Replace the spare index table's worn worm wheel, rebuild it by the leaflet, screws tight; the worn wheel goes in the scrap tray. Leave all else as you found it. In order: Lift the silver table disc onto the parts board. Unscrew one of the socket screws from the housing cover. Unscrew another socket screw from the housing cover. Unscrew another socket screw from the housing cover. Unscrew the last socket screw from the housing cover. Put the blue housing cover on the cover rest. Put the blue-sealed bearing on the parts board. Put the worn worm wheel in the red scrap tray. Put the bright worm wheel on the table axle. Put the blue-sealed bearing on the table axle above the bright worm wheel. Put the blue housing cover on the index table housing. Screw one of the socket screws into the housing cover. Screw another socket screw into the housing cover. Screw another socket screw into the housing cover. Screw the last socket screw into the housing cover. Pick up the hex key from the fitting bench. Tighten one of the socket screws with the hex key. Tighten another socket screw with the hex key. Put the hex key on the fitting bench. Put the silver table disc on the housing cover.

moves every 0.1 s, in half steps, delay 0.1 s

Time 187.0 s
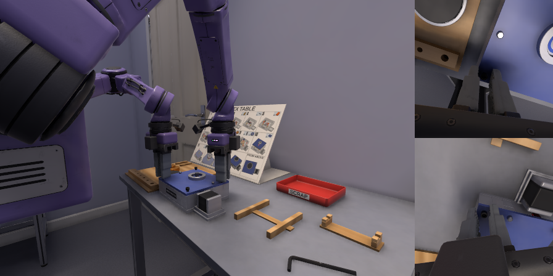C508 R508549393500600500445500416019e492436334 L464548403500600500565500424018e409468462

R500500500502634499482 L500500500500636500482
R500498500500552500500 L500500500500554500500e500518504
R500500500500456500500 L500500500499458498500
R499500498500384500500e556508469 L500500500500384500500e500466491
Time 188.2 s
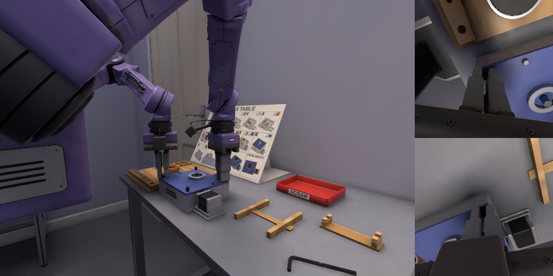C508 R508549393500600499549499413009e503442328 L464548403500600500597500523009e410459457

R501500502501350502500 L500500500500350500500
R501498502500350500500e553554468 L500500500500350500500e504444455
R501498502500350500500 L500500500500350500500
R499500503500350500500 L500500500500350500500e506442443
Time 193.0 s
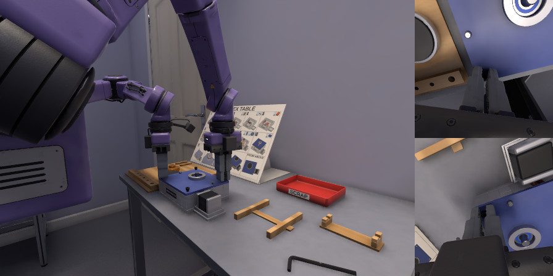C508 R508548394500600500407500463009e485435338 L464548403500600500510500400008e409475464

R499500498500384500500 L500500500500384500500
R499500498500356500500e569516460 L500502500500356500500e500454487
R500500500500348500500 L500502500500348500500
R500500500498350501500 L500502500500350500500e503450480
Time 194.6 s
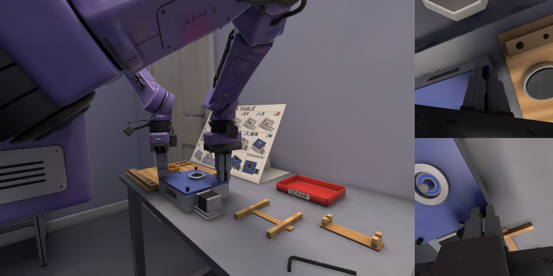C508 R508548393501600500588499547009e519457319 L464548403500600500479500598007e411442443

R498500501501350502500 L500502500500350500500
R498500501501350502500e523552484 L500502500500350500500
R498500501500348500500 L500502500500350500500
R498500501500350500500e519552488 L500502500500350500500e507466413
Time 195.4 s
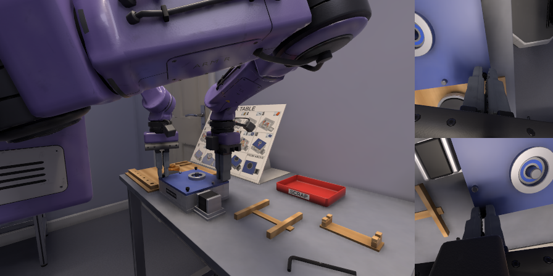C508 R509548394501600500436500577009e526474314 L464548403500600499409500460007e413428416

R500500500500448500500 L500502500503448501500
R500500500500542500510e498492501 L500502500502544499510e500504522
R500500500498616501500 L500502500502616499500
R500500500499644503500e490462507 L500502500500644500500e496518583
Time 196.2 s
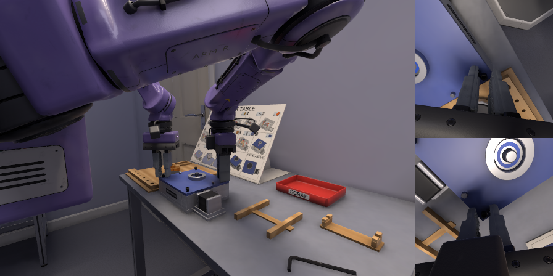C508 R508548393500600500495500600019e525470315 L464548403500600500403500524017e413430422

R500500500500652500500 L500500500500650500500
R500500500500652500500e476452515 L501500502500650500500e495554586
R500498500500650500500 L500500500500650500500
R500498500500650500500e471450517 L500500500500650500500e496560574
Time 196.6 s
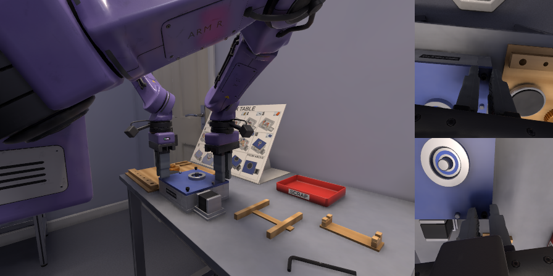C508 R508548394500600500575500566019e521462317 L464548403500600500457500590017e411437437

R500498500500650500500 L500500500500650500500
R500500500500652500500e463450524 L500500500500650500500e496562561
R500500500500652500500 L500500500500650500500
R500500500500650500500 L500500500500650500500e495562547
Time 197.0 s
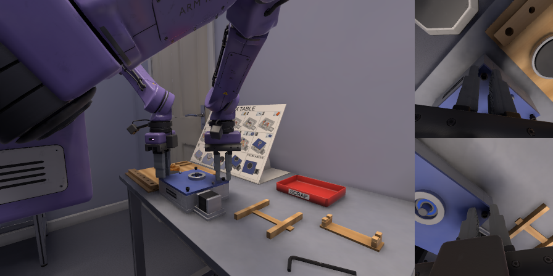C508 R508548394500600500599500484019e516453320 L464548403500600500543500590017e411447449

R500500500500650500500 L500500500500650500500
R500500500500650500500e446454530 L500500500500650500500e495562539
R502498499500650500500 L500500500500650500500
R500498500500650500500 L500500500500650500500e496558531
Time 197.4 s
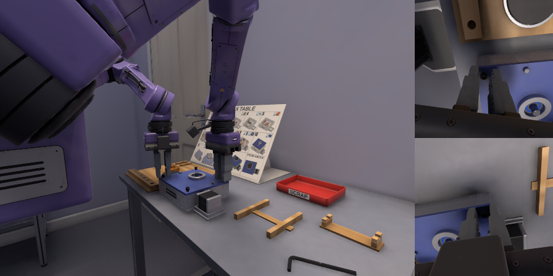C508 R508548394500600500550500414019e507444326 L464548403500600500597500524017e410457456

R500498500502650499500 L500500500499650498500
R500500500502650499500e438468537 L500500500499650498500e495556525
R500500500502650499500 L498500501499650498500
R500500500500650500500 L500500500500650500500e499554519
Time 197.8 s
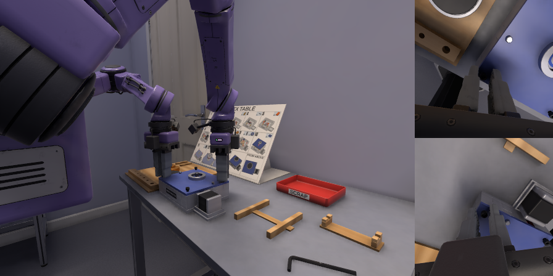C508 R508548394500600500465500406019e496438332 L464548403500600500580500440017e409467461

R502500499500650500500 L500502500502650499500
R502500499500642500500 L500502500500642500500
R500498500500602500500 L500500500500602500500e497534511
R500500500500554500500 L500500500500554500500
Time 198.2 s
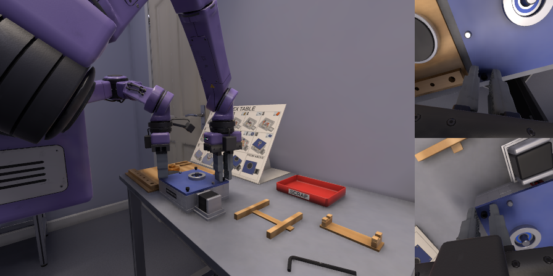C508 R508548393500600500406500466019e485435338 L464548403500600500508500400017e409475464

hold
hold
hold
hold
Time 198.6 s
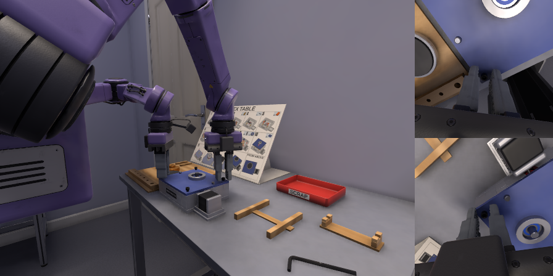C508 R509548393500600500402500480019e481434340 L464548403500600500493500400017e409478465

R498498501500450500482e527502482 L500500500500452500482
R500498500500402500500 L500500500500402500500
R500500500500362500500 L500500500500362500500e501454488
R500500500500352500500 L500500500500350500500
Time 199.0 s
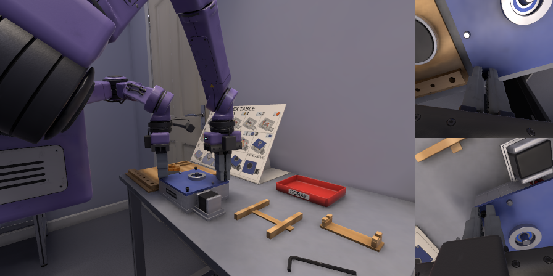C508 R508548394500600500414500449009e485435338 L464548403500600500525500403008e409476464

R500500500500350500500e573522458 L500500500500348500500e502450483
R500500500501350502500 L500500500500350500500
R500500500501350502500 L500500500501350502500e504448478
R500500500499350503500 L500500500501350502500
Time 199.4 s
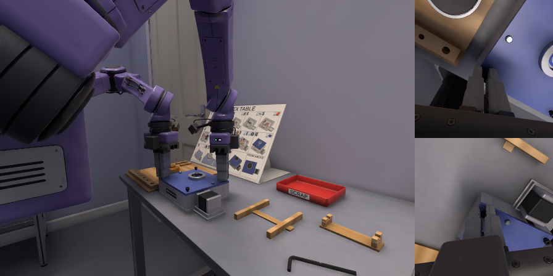C508 R508548393501600500485500401009e496438332 L464548403500600500591499458008e409467461

R500500500500350500500e567544460 L500500500501348502500e505446470
R500500500500350500500 L500500500500348500500
R500500500501350502500 L500500500500350500500e503446467
R501500502499350503500 L500500500500350500500
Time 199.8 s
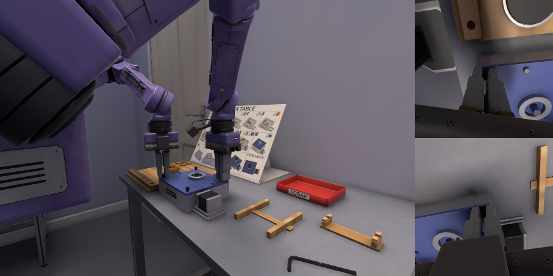C508 R508548393501600500567499426009e507444325 L464548403500600500590500544008e410458457

R501500502498350501500e551556471 L500500500500350500500e506442456
R501500502500350500500 L500500500500350500500
R501500502500350500500 L500500500500350500500e505442445
R498500501501350502500 L500500500500348500500
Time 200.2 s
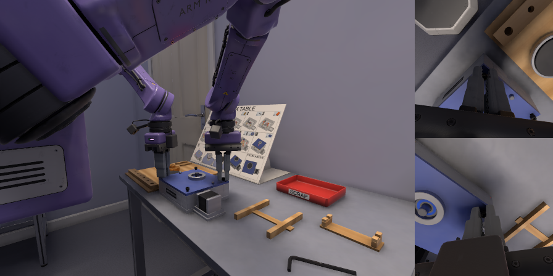C508 R508548393500600499600500505009e516453320 L464548403500600500523500597008e410448449

R498500501501350502500e534556478 L500500500500348500500e506444434
R498500501501350502500 L499500498500348500500
R498500501500348500500e527556483 L499500498500350500500
R498500501500348500500 L499500498500350500500
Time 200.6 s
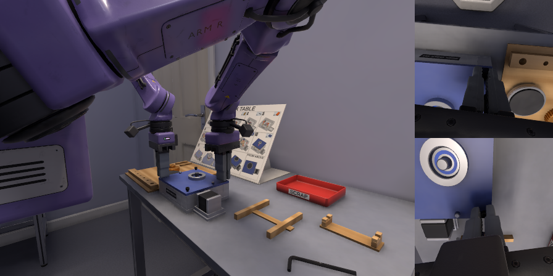C508 R508548393500600499560500580009e522462317 L464548403500600500439500579008e411438438

R498500501501348502500 L499500498500350500500e506460416
R498500501501350502500 L499500498500350500500
R498500501501350502500e516550487 L499500498500350500500
R498500501500350500500 L500500500500350500500
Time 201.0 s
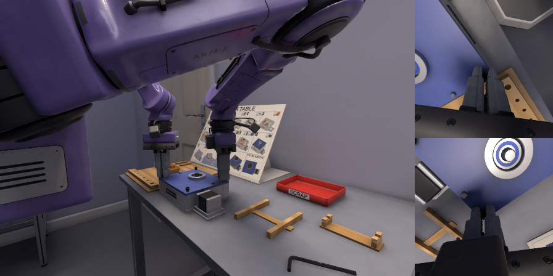C508 R508548393500600499475501597009e525470315 L464548403500600500400500503008e412430424

R498500501500350500500e513550491 L500500500500350500500e506480416
R500500500500366500500 L500500500500366500500
R500500500501448502500 L500500500502448499500
R500500500501542502510e497488499 L500500500502544499510e498504522
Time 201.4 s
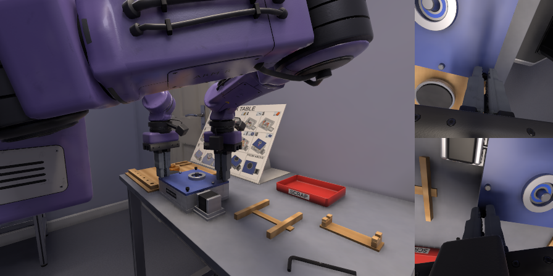C508 R508548394501600500412501547009e527478313 L464548403500600499431500428008e413427410

R500500500500614500500 L500500500500616500500
R498500501500642500500e491462505 L500500500500644500500
R498500501500650500500 L501500502500650500500e496524588
R497500499500652500500 L500500500500652500500
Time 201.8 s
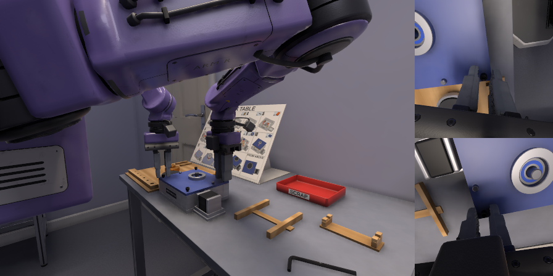C508 R508548394500600500453500588019e526474314 L464548403500600500402500479018e413428416

R499498498500652500500 L500498500500650500500e493538591
R500498500500650500500 L500498500500650500500
R500500500500650500500e480452513 L500500500500650500500e493548587
R500500500500650500500 L500500500500650500500
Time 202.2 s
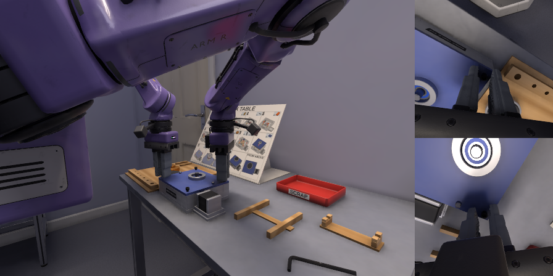C508 R508548393500600500539500592019e524466315 L464548403500600500422500563018e412433431

R500500500500652500500e474452516 L500500500500650500500e495558577
R500498500500652500500 L501500502500650500500
R500498500500650500500e468450521 L500500500499650498500e494562566
R500498500500650500500 L500500500499650498500
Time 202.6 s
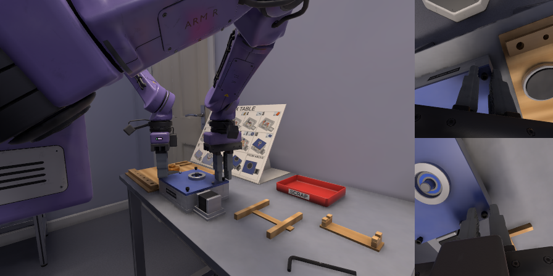C508 R508548393500600500596500528019e519458318 L464548403500600500500500600018e411443444

R500500500500650500500 L500502500500650500500e496562554
R500500500500652500500 L500502500502650499500
R500500500500652500500e451452528 L500500500502650499500e497562542
R500498500500650500500 L500500500500650500500
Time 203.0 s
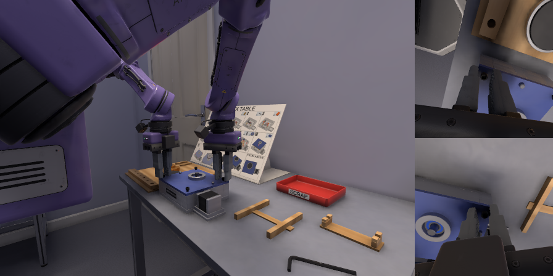C508 R508548394500600500582499443019e512449323 L464548403500600500577500564018e410453454

R500498500500650500500 L500500500500650500500e497558533
R502500499500650500500 L500500500500650500500
R502500499502650499500e437464535 L500500500500650500500e496558527
R500500500502650499500 L500500500500650500500
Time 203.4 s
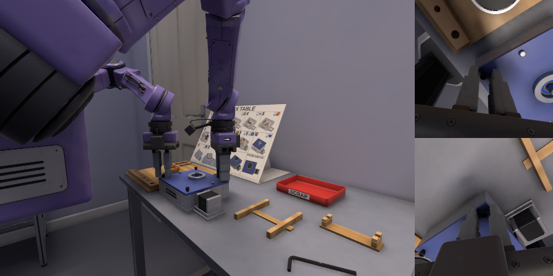C508 R508548394500600499508499400019e502441328 L464548403500600500598500481018e410463459

R500498500502650499500 L500500500500650500500e496556522
R500500500500650500500 L500500500499650498500
R500500500500650500500e436484538 L500500500499650498500e495552516
R500500500500634500481 L500500500500636500482
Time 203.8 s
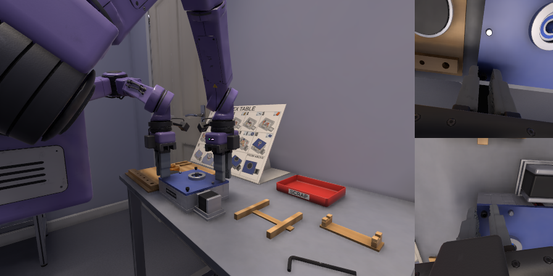C508 R508548393500600500428500431019e491436335 L464548403500600500547500412018e409472463

R500498500500552500500 L500500500500554500500e500520504
R500500500500458500500 L500500500500458500500
R499500498500384500500 L500500500500384500500e500464491
R500500500500356500500 L500500500500356500500
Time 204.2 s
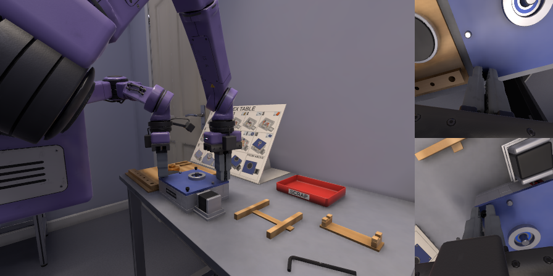C508 R508548394500600500414500449009e486435338 L464548403500600500526500403008e409476464

R500500500500348500500e574522457 L500502500500350500500e502452483
R500500500501348502500 L500502500500350500500
R500500500499350503500 L500502500501350502500e505450479
R500500500499350503500 L500502500501348502500
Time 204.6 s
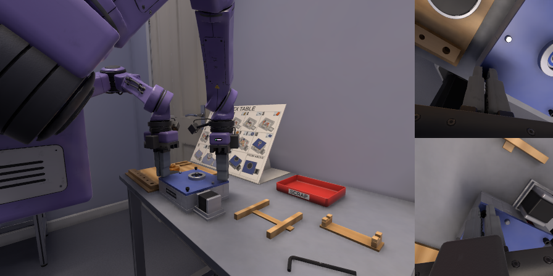C508 R508548393501600500485500401009e497438331 L464548403501600500591499458008e409467462

R500500500500350500500e566544461 L500502500500348500500e506448472
R501500502501350502500 L500502500500348500500
R501500502501350502500 L500502500500350500500e505446466
R501500502499350503500 L500502500500350500500
